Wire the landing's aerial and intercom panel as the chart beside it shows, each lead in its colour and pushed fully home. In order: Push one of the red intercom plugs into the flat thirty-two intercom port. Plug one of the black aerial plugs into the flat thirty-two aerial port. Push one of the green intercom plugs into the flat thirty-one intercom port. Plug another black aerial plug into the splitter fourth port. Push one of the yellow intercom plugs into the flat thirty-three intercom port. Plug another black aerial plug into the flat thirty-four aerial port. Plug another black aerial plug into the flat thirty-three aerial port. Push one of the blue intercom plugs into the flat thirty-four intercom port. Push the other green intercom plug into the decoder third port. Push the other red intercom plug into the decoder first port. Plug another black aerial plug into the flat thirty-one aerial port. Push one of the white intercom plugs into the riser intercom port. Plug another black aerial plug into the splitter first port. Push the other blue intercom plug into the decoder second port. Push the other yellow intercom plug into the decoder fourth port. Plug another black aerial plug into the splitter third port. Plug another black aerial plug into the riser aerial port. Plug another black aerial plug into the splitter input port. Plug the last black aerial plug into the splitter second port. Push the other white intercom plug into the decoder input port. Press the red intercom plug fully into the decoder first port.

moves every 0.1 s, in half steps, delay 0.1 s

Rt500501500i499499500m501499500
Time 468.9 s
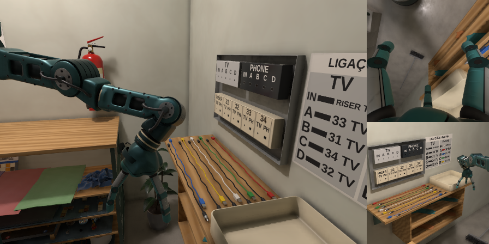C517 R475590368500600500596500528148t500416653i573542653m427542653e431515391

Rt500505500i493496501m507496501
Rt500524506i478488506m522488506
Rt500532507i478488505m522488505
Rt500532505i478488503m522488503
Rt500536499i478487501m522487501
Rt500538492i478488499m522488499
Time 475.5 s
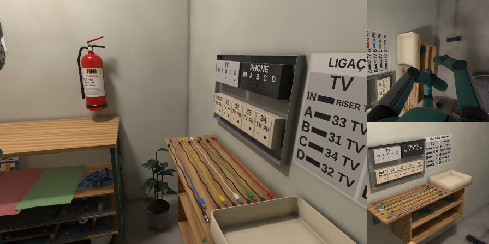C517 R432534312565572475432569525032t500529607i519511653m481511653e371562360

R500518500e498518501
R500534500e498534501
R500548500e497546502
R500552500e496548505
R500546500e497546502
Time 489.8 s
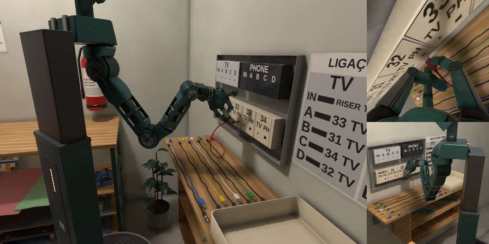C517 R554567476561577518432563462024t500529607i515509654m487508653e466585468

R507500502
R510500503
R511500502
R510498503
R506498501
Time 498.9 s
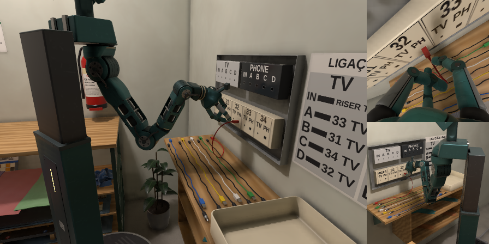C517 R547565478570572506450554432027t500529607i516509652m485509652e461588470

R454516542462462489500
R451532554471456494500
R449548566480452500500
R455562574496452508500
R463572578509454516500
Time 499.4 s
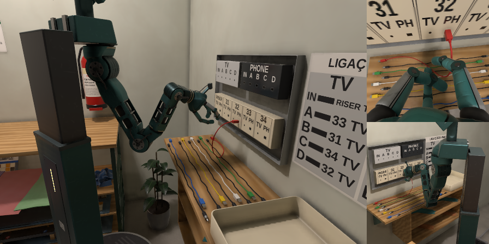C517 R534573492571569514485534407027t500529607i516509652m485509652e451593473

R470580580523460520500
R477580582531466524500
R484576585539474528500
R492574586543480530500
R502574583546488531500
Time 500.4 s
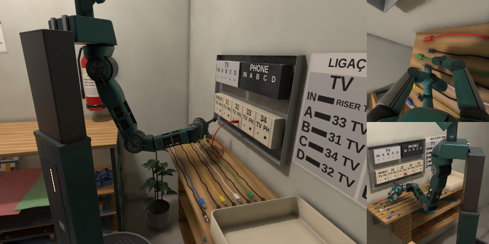C517 R533610534527559576486581442027t500529607i516509652m485509652e449594479

R526514515505506506500
hold
R502500499
hold
R500500500500500500500
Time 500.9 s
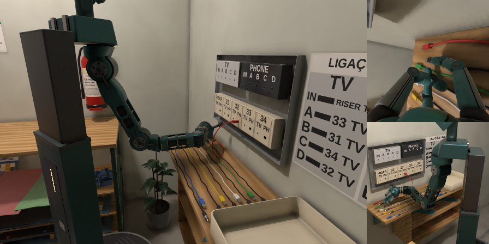C517 R537613537527557577481582446027t500529607i516509652m485509652e452593480

R500500500i503502500m497502500
hold
hold
hold
hold
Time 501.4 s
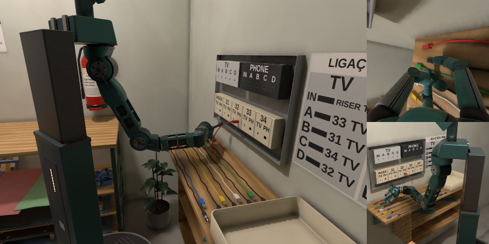C517 R537613537527557577481582446032t500529607i519511652m482511652e452593480

hold
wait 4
R506506511
R508512521500502500500
R507520520
R502528513
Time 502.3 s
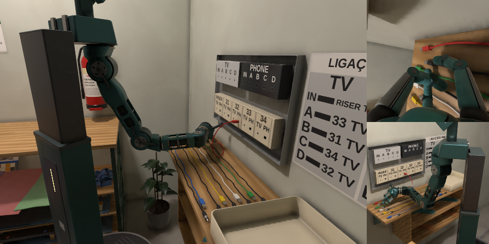C517 R539615540528557577481582446032t500529607i519511652m482511652e453592481

R501530504
R500526500
R500518497
Ri501500501m498501501
Ri502501502m497502502
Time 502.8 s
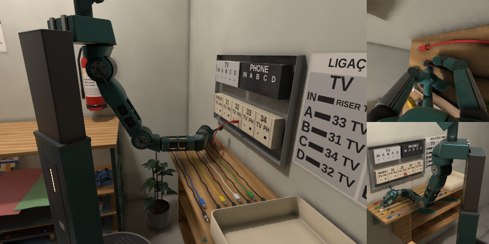C517 R539618541528556578481583447030t500529607i518510651m483510651e454592481

Ri503502503m495503503
Ri505503504m494504504
R500516500i495497502m505497502
Ri484491492m516491493
Ri483490491
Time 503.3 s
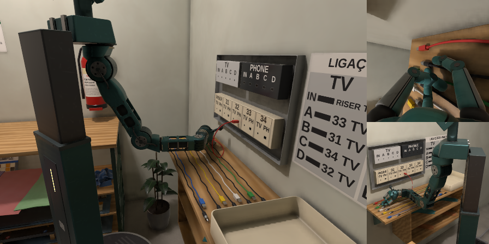C517 R538619541528557577481582447022t500529607i512507653m488507652e454592481

Ri491494494m508494495
Ri494499497
Ri494499498
Rt500500499i494499498m506496497
hold
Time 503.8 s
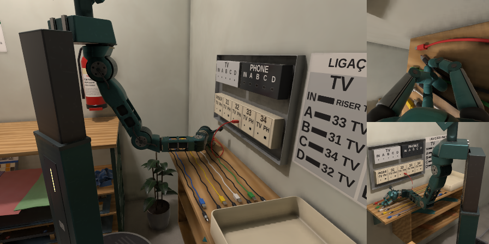C517 R538620541528557577481582446017t500529606i509505650m491505650e454592481

hold
hold
R503502500
R503496500
R501486502
R497476500
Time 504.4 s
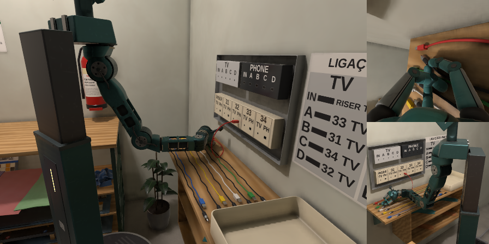C517 R539619541528557577480582446017t500529606i509505651m491505650e454592481

R488468497
R478468494
R471472492
R471478492
R481488494501500502500
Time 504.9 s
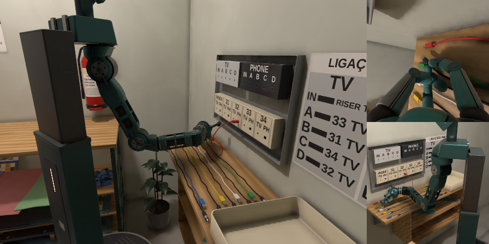C517 R534611539528557577481582446017t500529606i509505651m491505650e448595480

hold
hold
R500500500
R501500502
R512506503
R525514506
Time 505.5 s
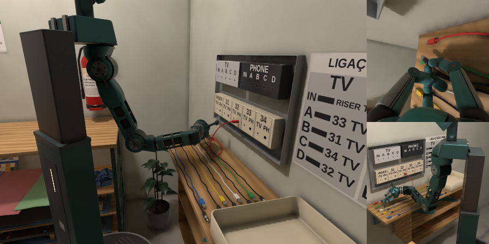C517 R533611539528557577480582446017t500529606i509505651m491505650e448595480

R530522510
R529526508499500498500
R519530506
R508528501
R503516500
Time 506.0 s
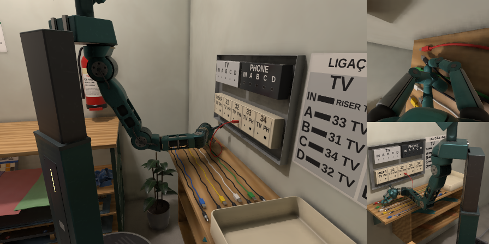C517 R539617541528557577481582446017t500529606i509505651m491505650e454592481

hold
R500500500
hold
Rt500500501i509505500m492505500
Ri509505499m491505499
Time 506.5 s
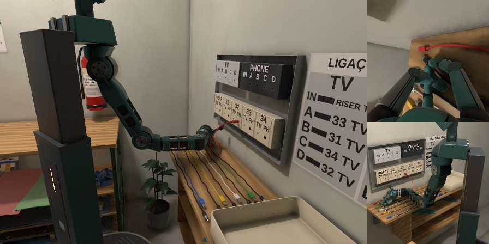C517 R539618541528557577481582446018t500529606i510506651m491505650e454592481

Rt500500499i509505499m491505499
Rt500500498i508505501m490506501
Ri503502502m495503502
Rm497502503
Rt500500501i499499502m499501503
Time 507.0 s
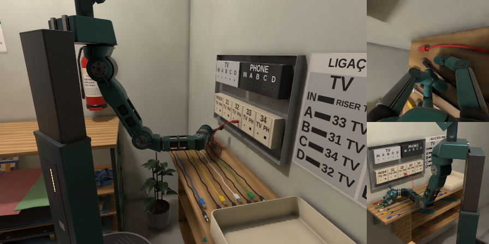C517 R539618541528557577481582446032t500529604i520512651m482510650e454592481

Ri498499502
Rt500500502i497498502
Ri497498501
hold
Ri500500499
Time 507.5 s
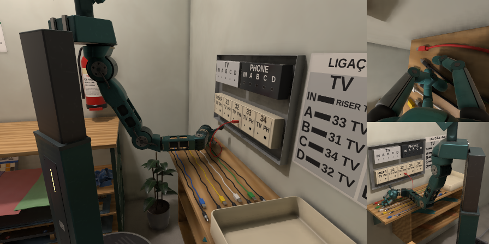C517 R539618541528557577481582446029t500530607i517510654m483510651e454592481

Ri502501499
hold
R501492502
R500478500
R500470500
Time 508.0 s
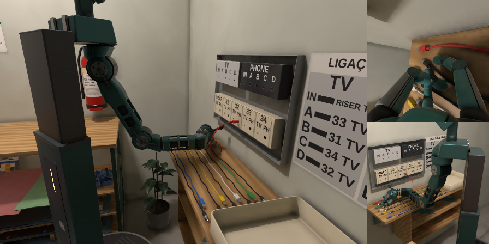C517 R539616541528558577481582446031t500529607i518511653m482511652e454592481

R500470500
R500480500
hold
hold
hold
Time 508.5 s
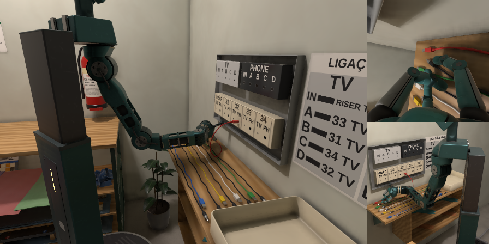C517 R539612541528558577481582446032t500530607i519511653m481511652e454592481

hold
R499494498506504505500
R496490498508506511500
R489496498499502508500
R484504499488498504500
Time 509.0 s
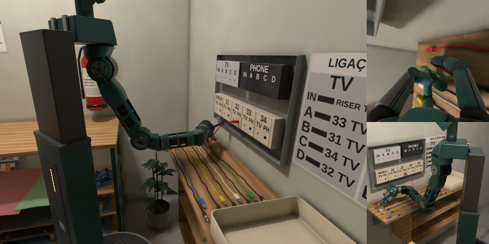C517 R538611540527557578475582448032t500529607i519511653m481511652e452593481

R487508500484496499500
R493508500486498495500
R497504500492498496500
hold
R500500500
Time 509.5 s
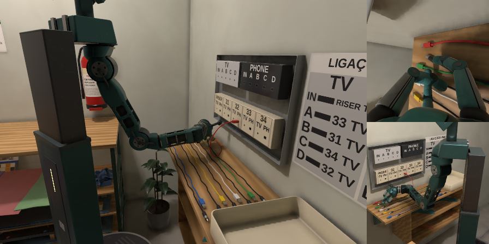C517 R536613540527564572478577440032t500529607i519511653m481511652e451593481

hold
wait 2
Ri497498500m503498501
hold
Rm503498500
hold
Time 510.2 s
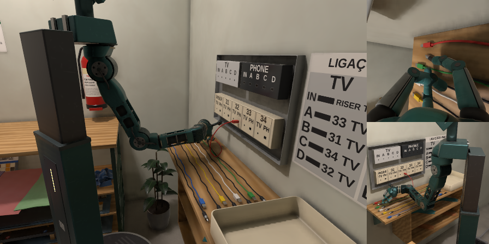C517 R536613540526564572478577440027t500529607i516509653m484509653e451593481

hold
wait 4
R504502515498504501500
R507504530497506500500
R508512531497506500500
R507524522500506500500
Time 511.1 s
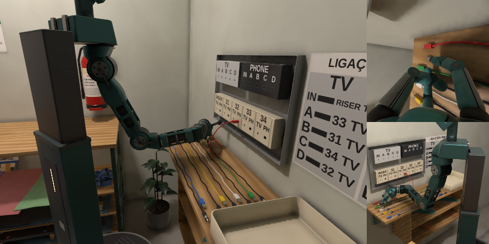C517 R537613544528564571476576440027t500529607i516509653m485509652e452593483

R504530512500504500500
R500530503
R500518500
R499510498
hold
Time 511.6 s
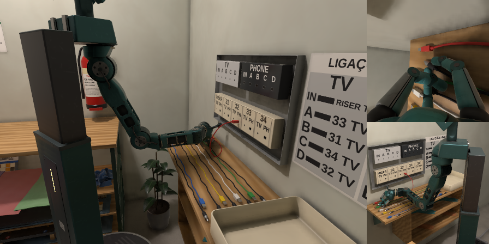C517 R538619546530564570475577441026t500529607i515509652m485509652e451593484

Ri501501500m499501501
Rm498501502
Ri488493497m513492496
Ri485491494m514492494
Ri487493494
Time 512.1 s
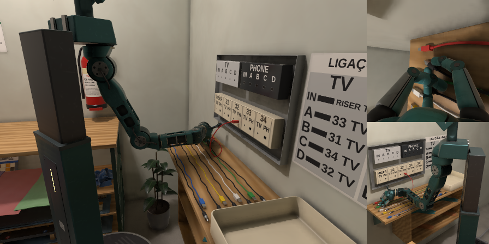C517 R538619546530564570475576441023t500530607i513507652m488507653e451593484

Ri489494494m511494494
Ri489495494m511494494
Ri489495495
Ri489495495
hold
hold
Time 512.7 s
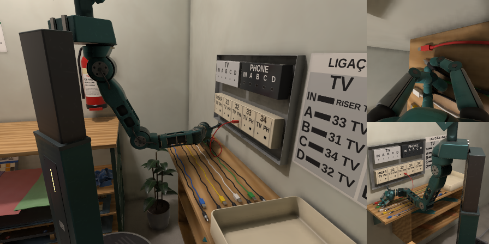C517 R538619546530564570475576441022t500529607i512507652m488507653e451593484

hold
R502496499
R499484498
R493470498
R482460496
R471462492
R466470491
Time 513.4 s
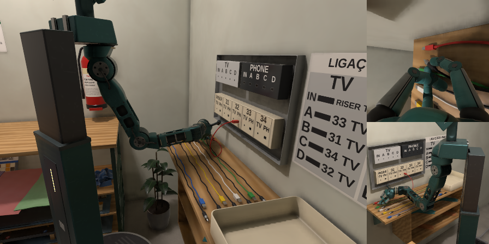C517 R535612545530565570475576440022t500529607i512507653m488507653e448595483

R476484495
hold
hold
hold
R514508505
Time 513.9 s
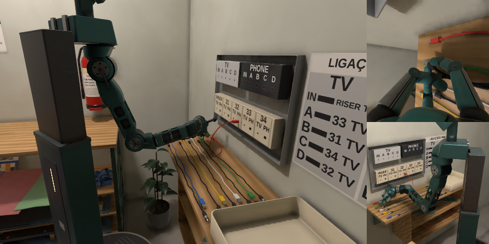C517 R531610544530565570475576440022t500529607i512507653m488507653e445596482

R526518508
R530526507502500499500
R528530507
R519532506
R510530503
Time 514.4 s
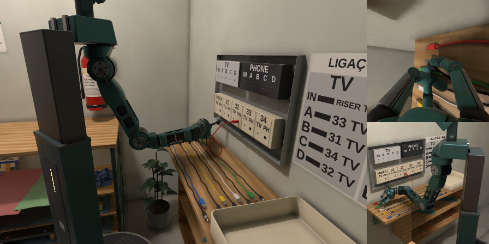C517 R538615546530564571475577441022t500529607i512507653m488507653e451593484

R503518500
R500506500
R500502500
hold
hold
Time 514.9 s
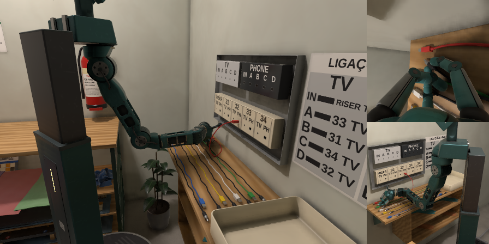C517 R538619547530564571475577441022t500529607i512507653m488507653e452593484

Ri502501500m496503500
Ri504502500m493504500
Ri505503500m490506499
Rm490506500
Rm496502501
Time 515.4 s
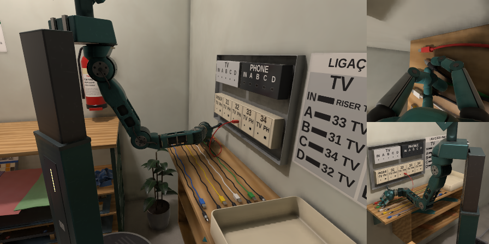C517 R539618546530564571475577441027t500530607i515509652m484509651e452593484

Ri500500501m500500503
Ri497498501m507496502
Ri494497501m503498502
Ri493496500m503498501
Ri493496499m500500499
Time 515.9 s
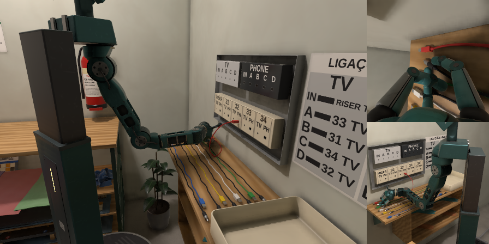C517 R538618546530564571475577441025t500529607i514508654m486508653e452593484

Ri495497497m499501499
Ri498499497m498501498
Ri504502498m498501498
Ri507504499m498501498
Ri508504499m498501500
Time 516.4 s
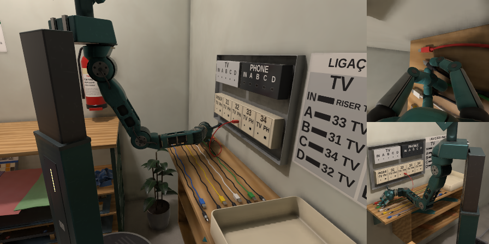C517 R539619546530564571475577441025t500530607i513508652m485509651e452593484

Ri504502500m498501502
Ri502501502m499501503
Ri500500503m499500502
Ri497499503
Ri497498502
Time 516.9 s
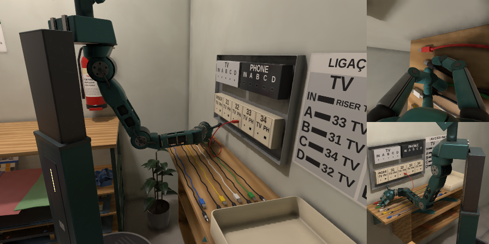C517 R538618546530564571475577441027t500530607i516509653m485509652e452593484

Ri497498501
Ri499499500
Ri501500498
Ri505503498
Ri509505499
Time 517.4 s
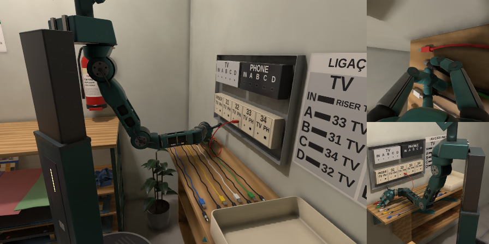C517 R538619546530564571475577441026t500529607i514508653m485509652e452593484

Ri506504499m498501501
Rm499501501
Ri502501501m499501500
Ri500500503
Ri494497502
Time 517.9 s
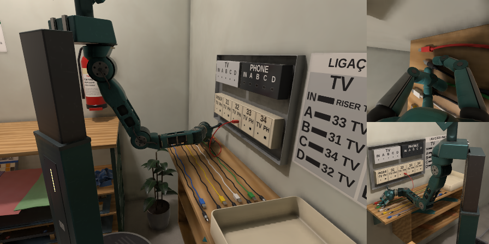C517 R538618546530564571475577441028t500530607i518510651m485508652e452593484

Ri491495501
R498508494i491495501
R496512481i494497500
R494514479i498499499m499501502
Ri505503498m498501502
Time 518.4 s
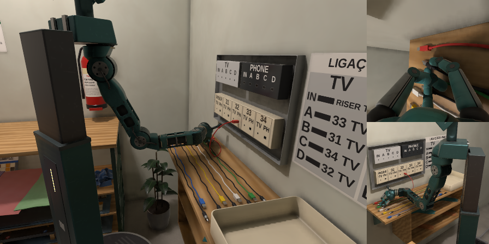C517 R538619544530563571475577442023t500529607i511506654m486508652e451593483

Ri509505499m497502503
Ri509505499m495503503
Ri509505499m493504503
Ri488493495m513492494
Ri482490491m518490489
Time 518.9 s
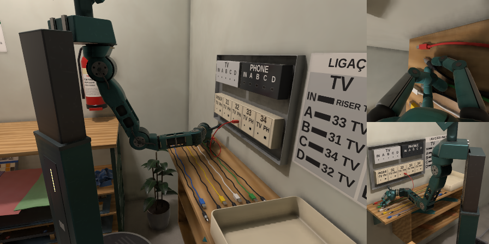C517 R537619544530563571475577442024t500529607i515509650m488507652e451593483

Ri483490492
R502510499i486493492m515492490
Ri487493493
hold
Rt500500499i487493493
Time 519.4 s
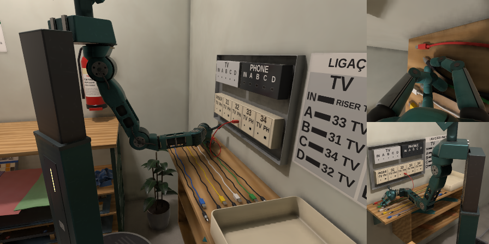C517 R537619544530564571475577441021t500529607i513507650m490506651e451594483

hold
hold
hold
Ri505503500m493504500
Ri507504499m491505499
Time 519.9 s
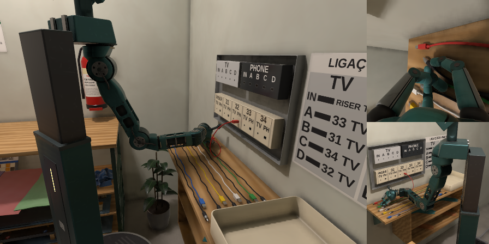C517 R538619544530564571475577441022t500529606i513508650m489506651e451594483

Rt500500501i510506499m491505499
R500510500498500501500i510506501m490506500
Ri509505503m487508503
Ri505503505m485509506
Ri499500504m490506506
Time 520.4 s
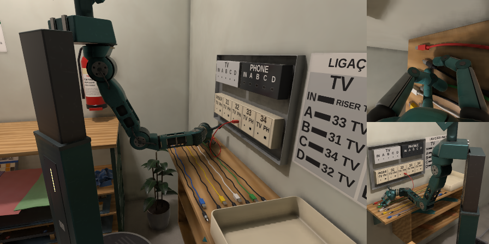C517 R538619543530564571475577441030t500530607i519511648m483510649e451593483

Ri494497502m496502504
Ri493496502m501500503
Ri493496501m503498503
Ri496498500m504498502
Ri499500498m502499503
